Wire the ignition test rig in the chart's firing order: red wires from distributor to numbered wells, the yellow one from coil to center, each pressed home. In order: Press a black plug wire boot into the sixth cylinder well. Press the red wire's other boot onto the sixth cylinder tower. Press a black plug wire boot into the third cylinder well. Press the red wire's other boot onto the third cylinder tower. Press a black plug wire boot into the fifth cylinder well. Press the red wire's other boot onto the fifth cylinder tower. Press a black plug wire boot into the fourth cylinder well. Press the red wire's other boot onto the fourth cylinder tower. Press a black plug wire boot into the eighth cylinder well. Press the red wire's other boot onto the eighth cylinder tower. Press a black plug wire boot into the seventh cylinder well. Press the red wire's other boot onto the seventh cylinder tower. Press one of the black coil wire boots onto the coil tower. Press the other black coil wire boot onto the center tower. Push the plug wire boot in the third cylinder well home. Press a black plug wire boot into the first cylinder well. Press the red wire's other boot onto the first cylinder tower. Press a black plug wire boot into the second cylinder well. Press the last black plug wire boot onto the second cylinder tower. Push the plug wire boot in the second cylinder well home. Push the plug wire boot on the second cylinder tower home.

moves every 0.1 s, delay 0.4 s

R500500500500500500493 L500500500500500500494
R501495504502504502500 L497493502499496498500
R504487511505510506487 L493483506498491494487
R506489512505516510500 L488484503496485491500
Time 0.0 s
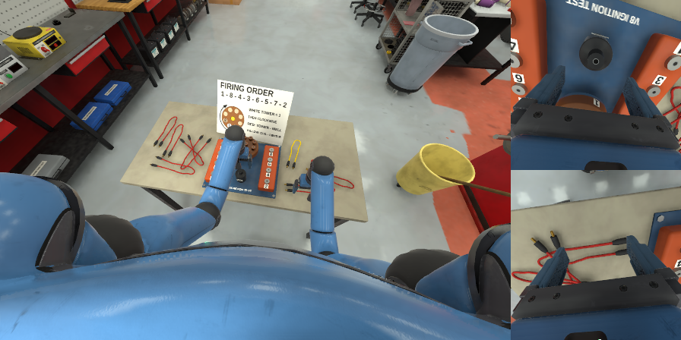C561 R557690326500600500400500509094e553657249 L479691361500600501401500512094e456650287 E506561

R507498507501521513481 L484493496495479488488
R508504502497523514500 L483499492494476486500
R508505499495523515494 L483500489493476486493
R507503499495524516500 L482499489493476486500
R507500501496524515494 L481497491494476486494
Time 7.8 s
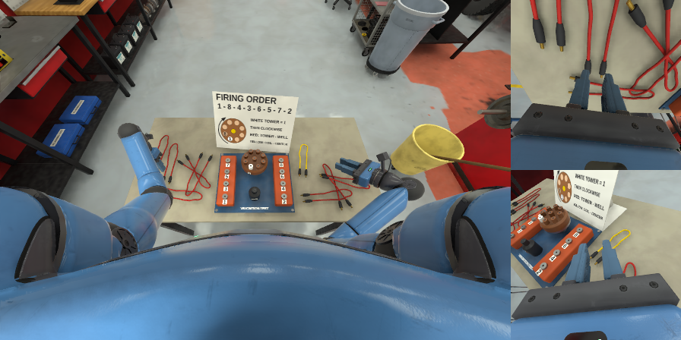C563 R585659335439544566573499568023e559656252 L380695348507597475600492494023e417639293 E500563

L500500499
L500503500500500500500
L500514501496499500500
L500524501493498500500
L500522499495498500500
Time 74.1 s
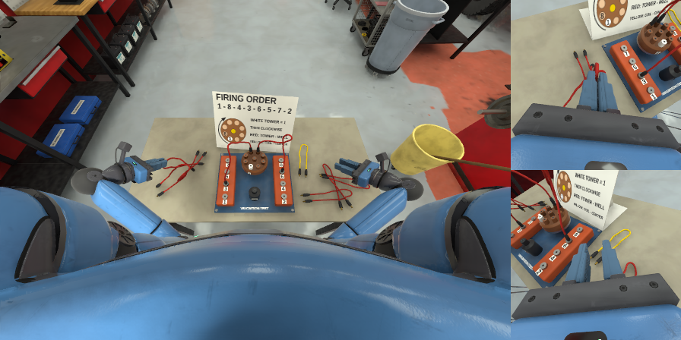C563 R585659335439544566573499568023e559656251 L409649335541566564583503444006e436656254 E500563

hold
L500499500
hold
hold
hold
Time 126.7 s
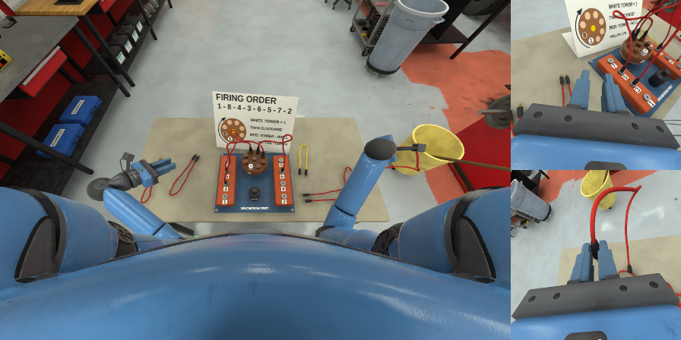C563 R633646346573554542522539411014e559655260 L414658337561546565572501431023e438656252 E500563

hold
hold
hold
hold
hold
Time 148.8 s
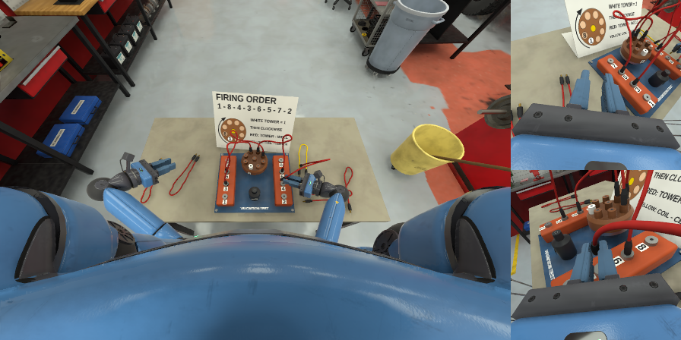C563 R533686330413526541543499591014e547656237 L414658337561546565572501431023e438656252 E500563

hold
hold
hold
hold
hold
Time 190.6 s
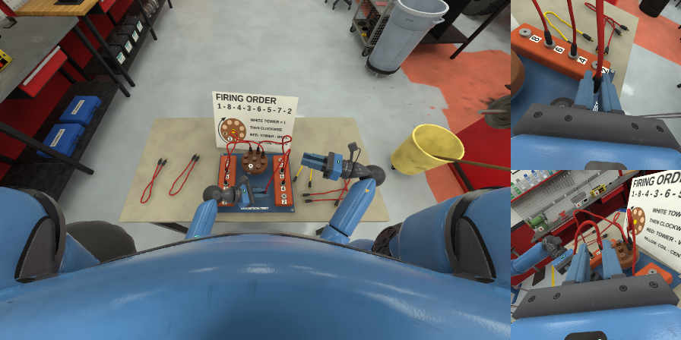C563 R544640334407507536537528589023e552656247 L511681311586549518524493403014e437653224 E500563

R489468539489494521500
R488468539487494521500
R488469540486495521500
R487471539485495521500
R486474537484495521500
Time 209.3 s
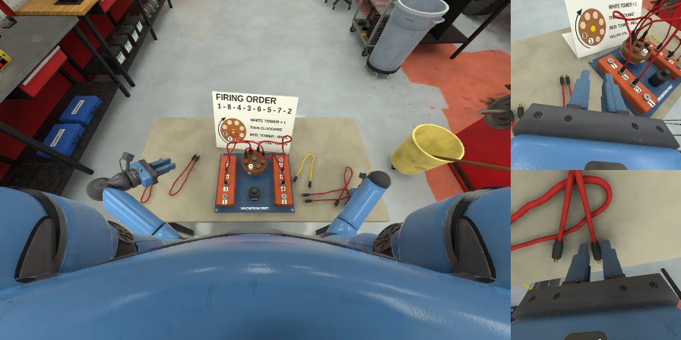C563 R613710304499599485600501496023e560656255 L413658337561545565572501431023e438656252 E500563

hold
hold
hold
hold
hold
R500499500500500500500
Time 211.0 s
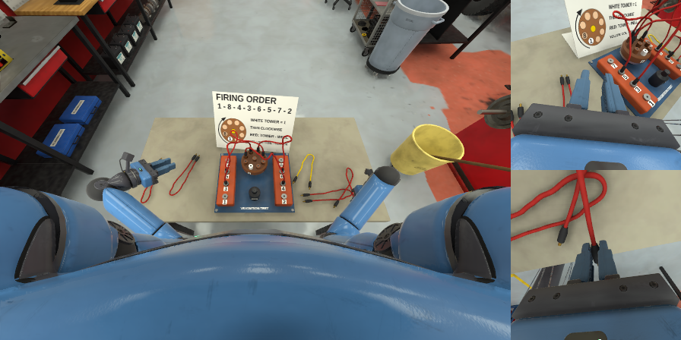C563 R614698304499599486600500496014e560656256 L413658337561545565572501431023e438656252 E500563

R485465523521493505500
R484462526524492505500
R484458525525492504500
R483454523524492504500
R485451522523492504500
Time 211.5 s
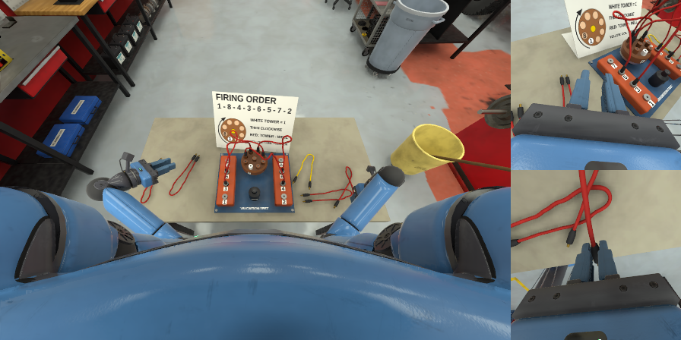C563 R611693308497600498600503499014e559656254 L413658337561546565572501431023e437656252 E500563

R487449522523492503500
R486448520523492504500
R483449518523491505500
R479455518522489506500
R474465520522487507500
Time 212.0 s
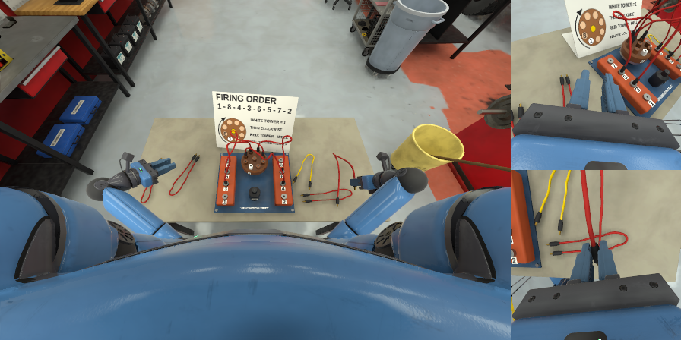C563 R603669321487591540598506517014e558656252 L413658337561545565572501431023e438656252 E500563

R468487525519485509500
R462509529516484510500
R459523528512484509500
R458531525509485508500
R459535522508485507500
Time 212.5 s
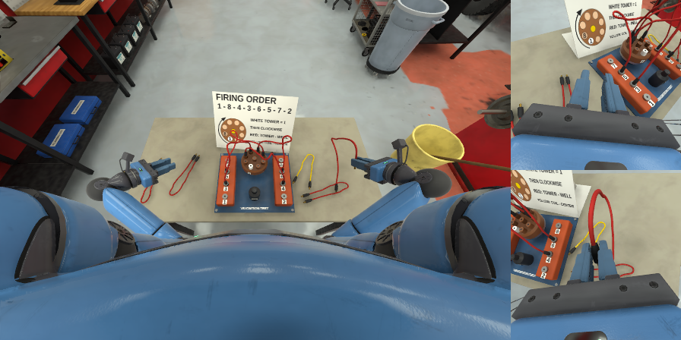C563 R592644331469565569592503538014e560656253 L413658337561545565572501431023e437656252 E500563

R459537520507484506500
R457536520507484506500
R455534520507484506500
R455532520508484506500
R457530521508485506500
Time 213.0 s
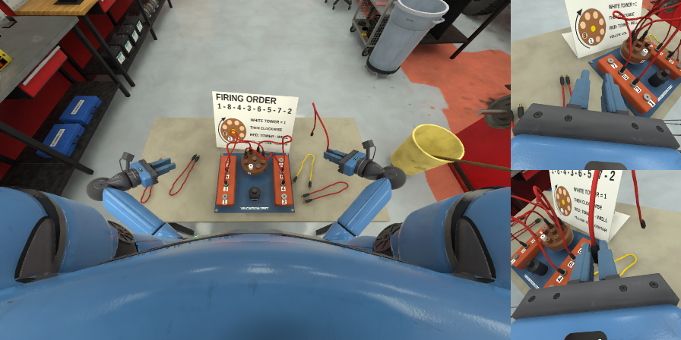C563 R571656346439542567576506565014e555656250 L413658337561546565572501431023e438656252 E500563

R458530519507487506500
R460530516506490505500
R468529512504494502500
R477526507502497500500
R488516502
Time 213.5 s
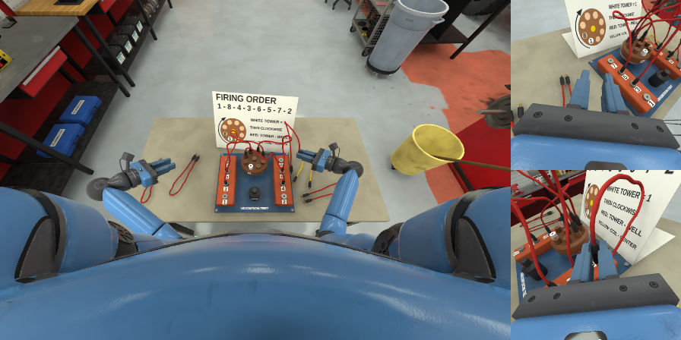C563 R547674358417524550552502585014e558656258 L413658337561546565572501431023e438656252 E500563

hold
hold
hold
R500506500
R500511500
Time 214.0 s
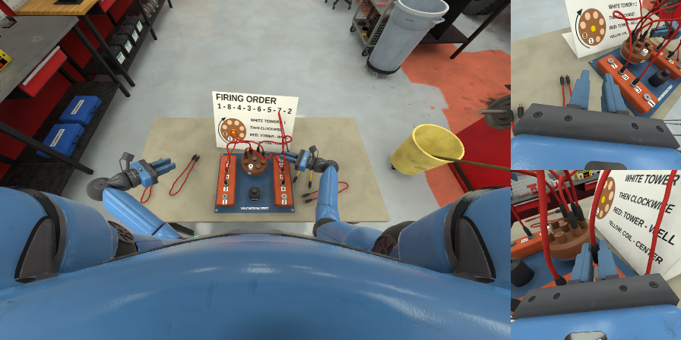C563 R532688364411517542543498590014e559654267 L413658337561546565572501431023e438656252 E500563

R501508498
R502504497
R503502499
R503501502
R500501502
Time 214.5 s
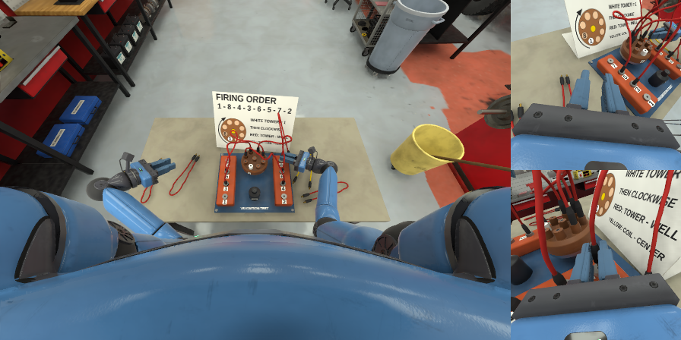C563 R532690364411517542543498590014e559654268 L413658337561545565572501431023e438656252 E500563

R498502502
R499505501
R501509500
R501511500
R501511500
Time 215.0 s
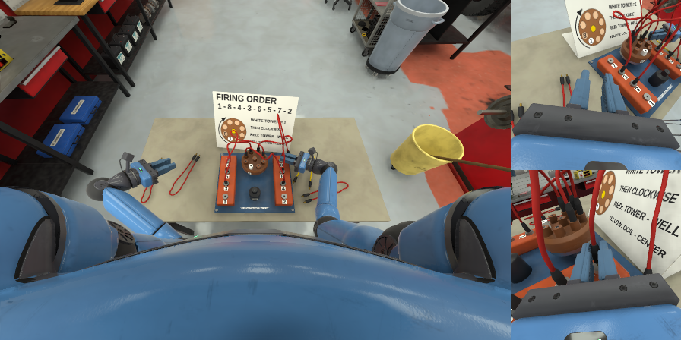C563 R533691364411517542542499591014e560653269 L414658337561545565572501431023e438656253 E500563

R501510500
R501507500499500499500
hold
hold
R500503500
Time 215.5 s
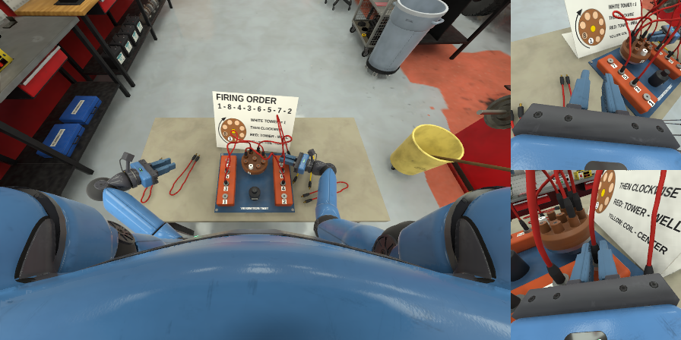C563 R533694364411516542543498590014e560653270 L414658337561545565572501431023e438656253 E500563

R500499500
hold
R501499500500500500514
R501499500500500500509
hold
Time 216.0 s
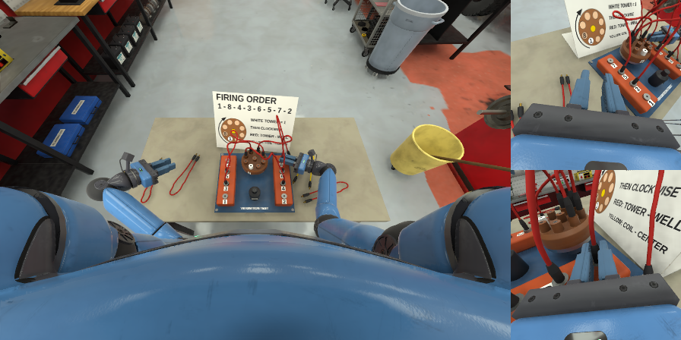C563 R533694364411516542543498590014e560653270 L414658337561545565572501431023e438656253 E500563

hold
R502499499
R509497495
R518494491
R523493489
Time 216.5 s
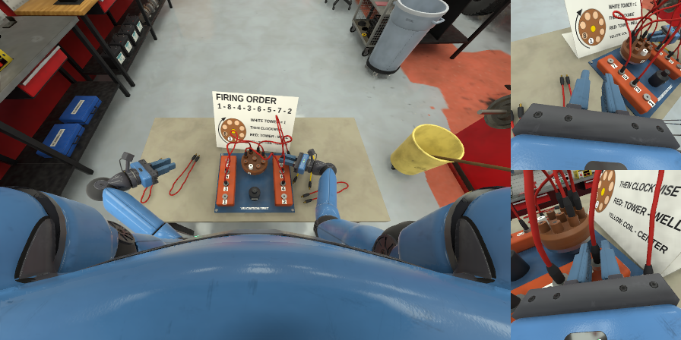C563 R533694363411517542542499591023e560653269 L413657337561545565572501431023e438656252 E500563

R522493489
R513496493
hold
hold
hold
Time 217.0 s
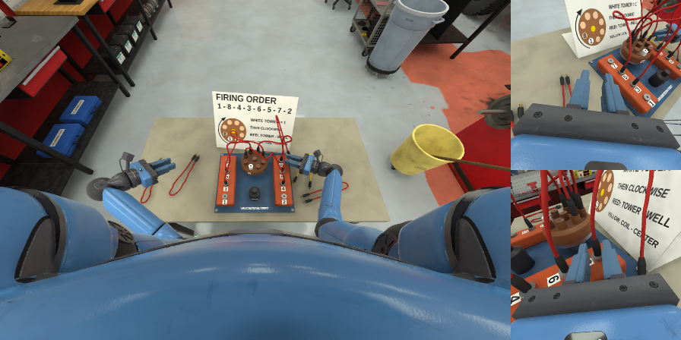C563 R540691360411517542543499590023e561654267 L413658337561545565572501431023e438656252 E500563

hold
hold
R509492501498502496500
R515488503495505491500
R511500511493508485500
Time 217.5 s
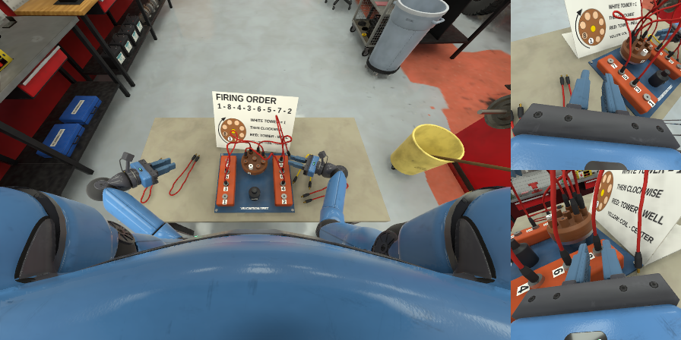C563 R543690358411517542542499591023e561654266 L413658337561545565572501431023e438656252 E500563

R505514519491510480500
R505514521491512478500
R509510519491513478500
R511508512491512479500
R511508506492511480500
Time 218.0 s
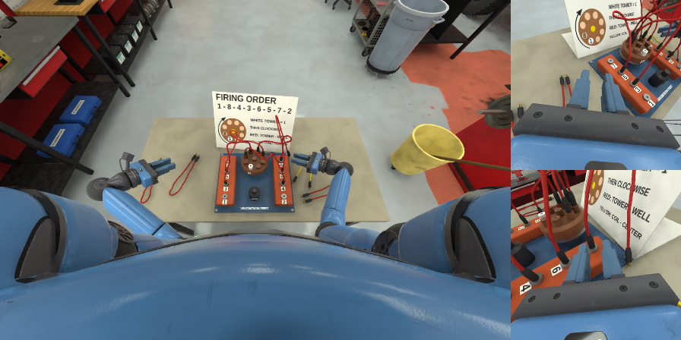C563 R547689361417532547549499587023e560654264 L413657337561545565572501431023e437656252 E500563

R507511506494510483500
R502514508496508488500
R500510506497504494500
R500504502499501498500
hold
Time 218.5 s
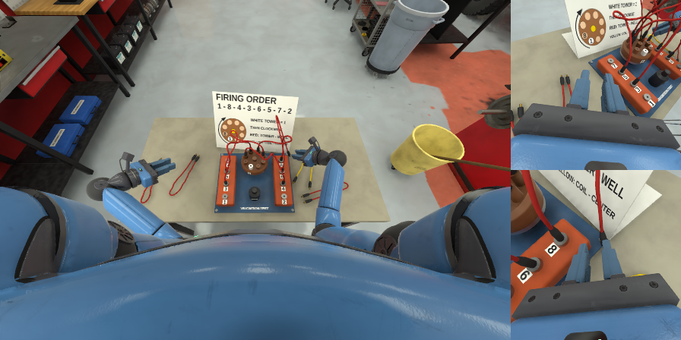C563 R551694369449568553565490576023e557655262 L413658337561545565572501431023e438656252 E500563

hold
R496502504500500501503
R492506509501499502500
R490508511502499503500
R490508510501499503497
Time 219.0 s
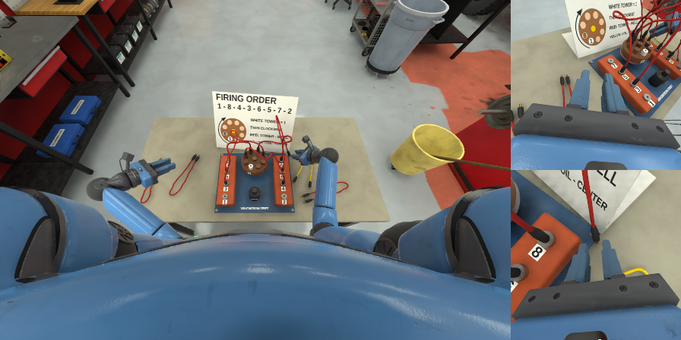C563 R552698371461576553569485571023e556655263 L413658337561545565572501431023e438656252 E500563

R491509510
R490513512
R488517514
R488518516
R488520517
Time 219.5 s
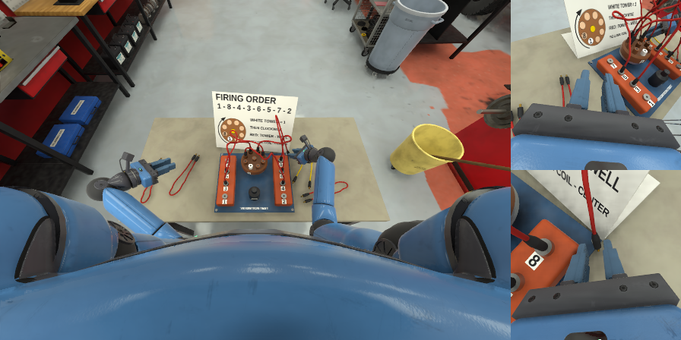C563 R549701375458573553568487572026e556654267 L413657337561545565572502431023e437656253 E500563

R488521517500502498479
R498505508499500500500 B500500500
R502496505499500500514 L497504509
hold
hold
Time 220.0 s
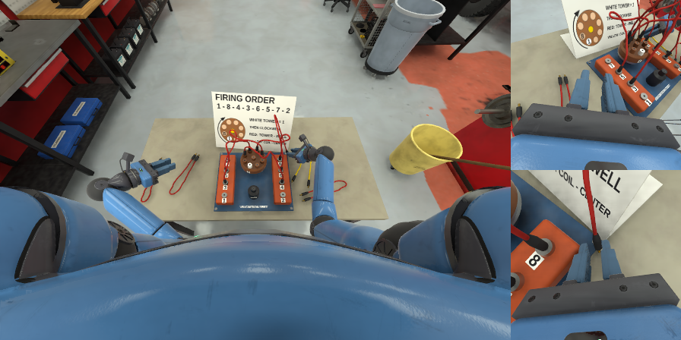C563 R547701379455572552567488573021e556654273 L413657339561545565572502431023e437656256 E500563

R502496494501500500500
R501498497
hold
R500501503500500500503
R505495499
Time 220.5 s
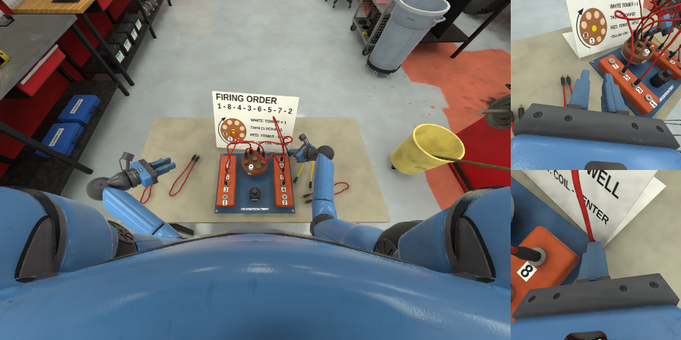C563 R548703376455573551567489574005e557653268 L414658337561546564572501431023e438656251 E500563

R513487493
R515486490498496500500
R512488490496492501500
R509492495494490502500
R506497498494489502500
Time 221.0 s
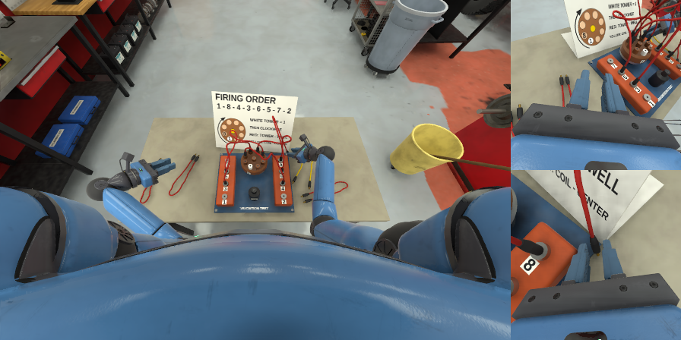C563 R549701376455573552567489574024e557654268 L414658337561546565572501431023e438656251 E500563

R504500501494489502500
R503501502494489502500
R502501503494489502500
R500503503494489502500
R500504504494489502500
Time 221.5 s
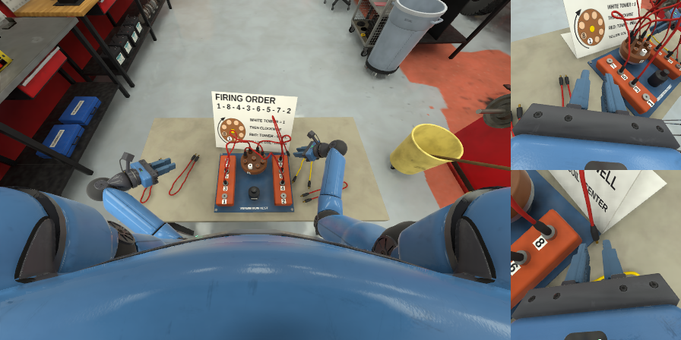C563 R554696373447575539556496583024e561652275 L413658337561545565572501431023e437656253 E500563

R499504504494490502500
R499503503496493501500
hold
hold
hold
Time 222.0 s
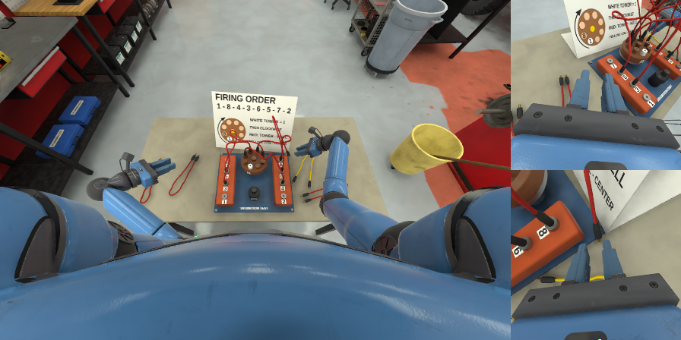C563 R555698375437576518537508593024e566645289 L413658337561545565572501431023e437656253 E500563

hold
hold
hold
R500500501
hold
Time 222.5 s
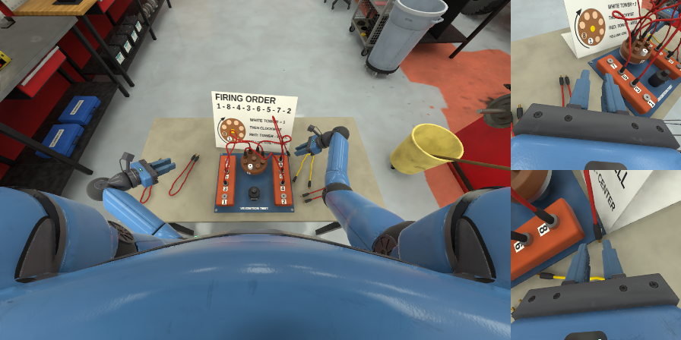C563 R555698375436576512531512594024e567642294 L413658337561545565572501431023e438656252 E500563

hold
hold
R493503503500499499500
R486508507499498499500
R483509509499498499500
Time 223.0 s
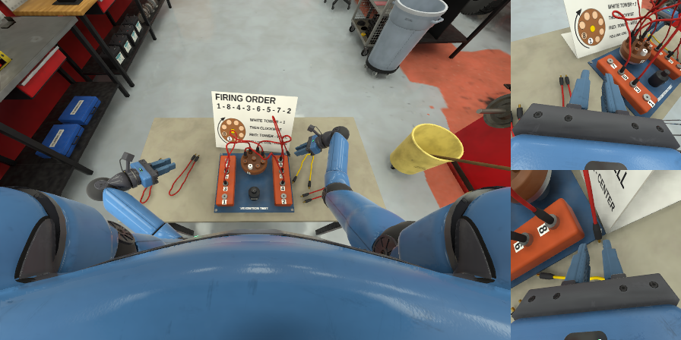C563 R555698375436576512531512594024e567641294 L413658337561545565572501431023e438656252 E500563

R483508508499499499500
R487508505
R491508502
R493508500
R494507500
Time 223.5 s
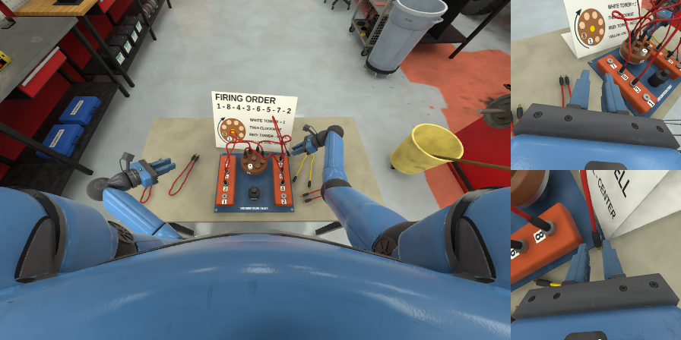C563 R550701378436577509529512595024e566639298 L413658337561545565572501431023e437656252 E500563

R496505501
R497503501
hold
R499502500500500500476
hold
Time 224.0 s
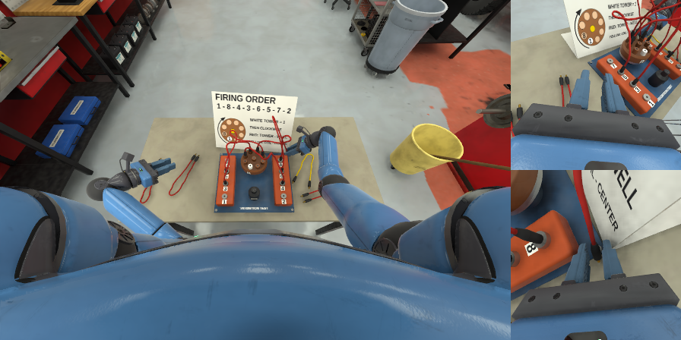C563 R545706380437577509529513595024e564638300 L413658337561545565572501431023e437656252 E500563

hold
hold
hold
R500500500
R500498500
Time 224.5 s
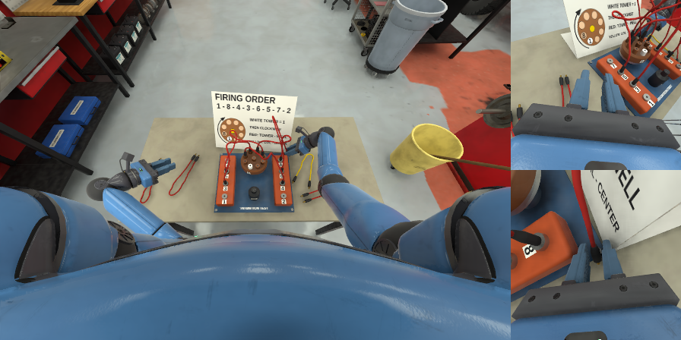C563 R544706380437577509529512595024e564638301 L413658337561545565572501431023e438656253 E500563

R500487500
R499473500
R500460499
R500454498
R500469499
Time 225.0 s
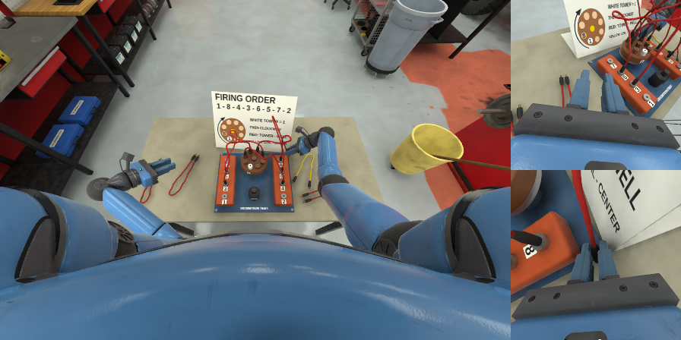C563 R544705380437577509529513595014e564638300 L413658337561545565572501431023e438656252 E500563

R500490499
hold
hold
hold
hold
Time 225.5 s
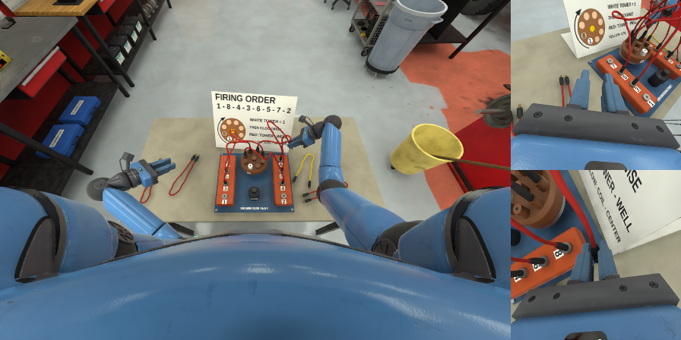C563 R544688380437577509529512595014e563641297 L413658337561545565572501431023e438656253 E500563

hold
hold
R508488496503502505500
R517476490506505511500
R522472483509508516500
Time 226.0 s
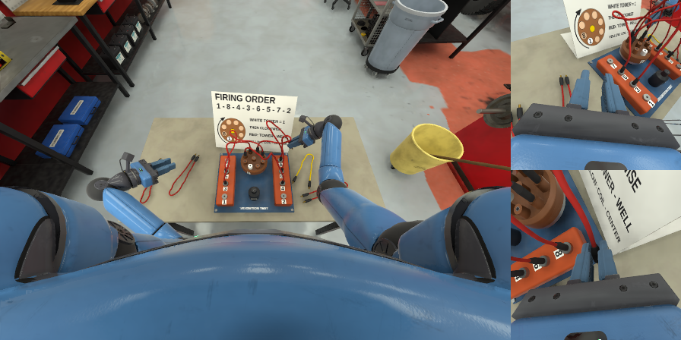C563 R544688379437577509529512595014e563641297 L413658337561545565572501431023e438656252 E500563

R522472477511508519500
R518471474514508520500
R512470475516508520500
R505468475517507519500
R500465474518507518500
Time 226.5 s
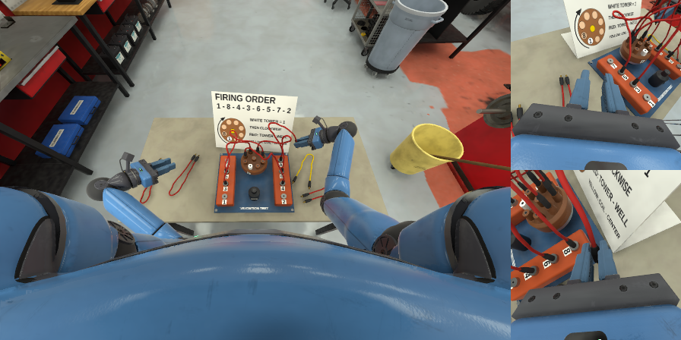C563 R552678374426563523536508593014e566645288 L413658337561545565572501431023e438656252 E500563

R494463474518507518500
R488463474519506518500
R481462474519505519500
R475462475517505519500
R469464477515505519500
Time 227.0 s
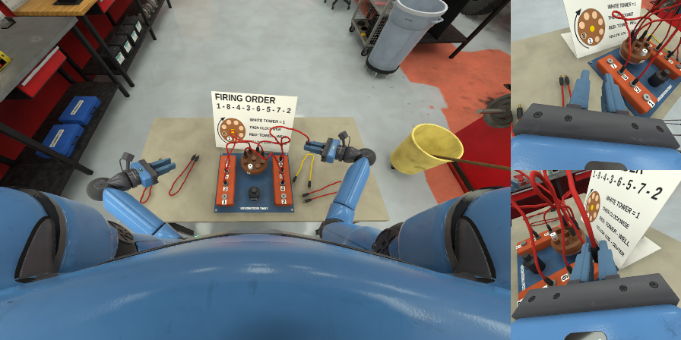C563 R556661360416524548548494587014e564654266 L413658337561545565572501431023e438656252 E500563

R465467478513504519500
R460472478509504519500
R457478478505504519500
R456488479500504517500
R457499481494504514500
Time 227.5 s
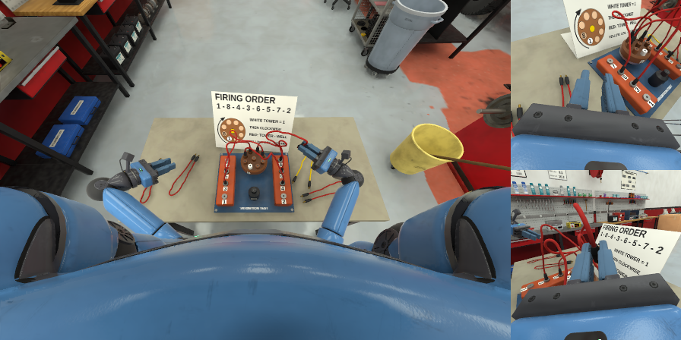C563 R542642347421479557561486578014e551656245 L413658337561545565572501431023e437656252 E500563

R460510485489504509500
R463518489486504504500
R466525495484505499500
R469530500484507495500
R473530506485508492500
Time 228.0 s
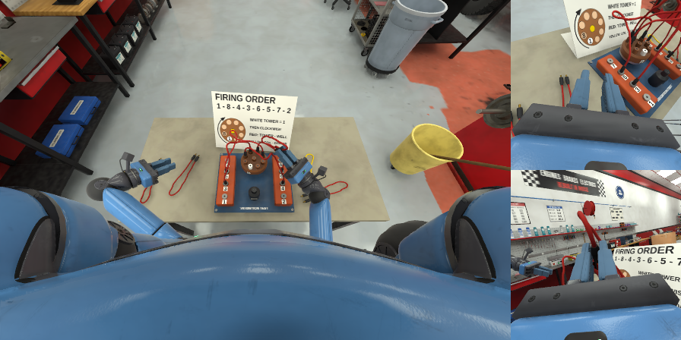C563 R518635336436457564569505572014e549653222 L413658337561545565572501431023e438656252 E500563

R477527511486509490500
R483519512490508491500
R488514509493506492500
R491511508495505493500
R493508508496506495500
